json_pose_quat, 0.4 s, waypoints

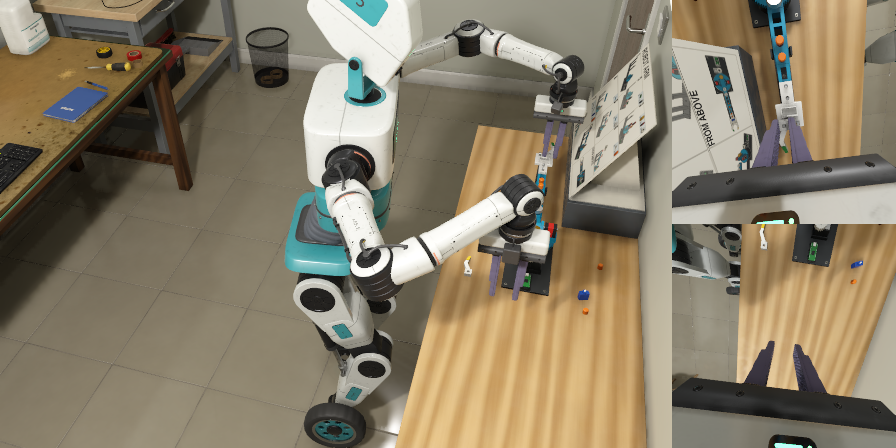R 400 -420 1064, 0 0 -100, 98 -17 0, 35. L 571 192 987, 0 0 -100, -99 16 0, 17. Base. Camera 211 -1396 2110, -12 74 -67, 99 13 -4
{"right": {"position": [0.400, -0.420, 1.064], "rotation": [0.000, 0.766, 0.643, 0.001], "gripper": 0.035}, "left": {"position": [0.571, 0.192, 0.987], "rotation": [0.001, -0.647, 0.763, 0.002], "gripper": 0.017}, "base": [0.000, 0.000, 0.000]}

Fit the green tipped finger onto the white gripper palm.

{"left": {"position": [0.571, 0.192, 0.990], "rotation": [0.002, -0.647, 0.763, 0.004], "gripper": 0.000}}
